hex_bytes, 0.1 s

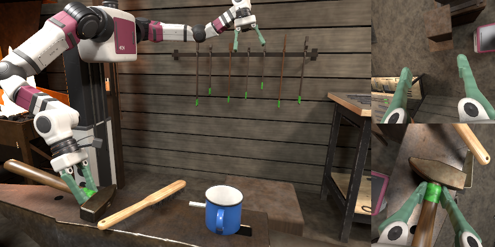R -258 354 564, 41 89 -20, -19 -13 -97, 25. L 269 -36 1085, 13 91 -39, -97 20 14, 100. Camera 1185, 0 27 96, 100 0 0

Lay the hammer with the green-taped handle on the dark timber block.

83C81F773800800800FFF800800800800800800000
